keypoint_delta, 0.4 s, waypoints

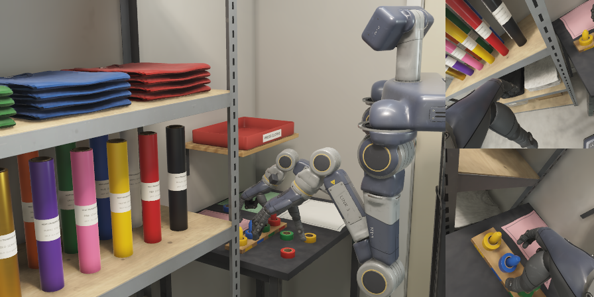R 89 649 1765, 0 100 0, -97 0 26, 72, tips 15 3 124, 24 90 126, 6 90 125, -10 40 66, -22 39 59. L 140 544 1357, 0 100 0, 97 0 -26, 96, tips 15 12 123, 21 -106 124, 4 -106 125, -13 -107 122, -28 -104 102. Base. Camera 1490, 0 22 97, 100 2 0

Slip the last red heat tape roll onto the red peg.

R540477453506500498497501501t500500500i500499500m500500500r500500500l501500499 L500500500
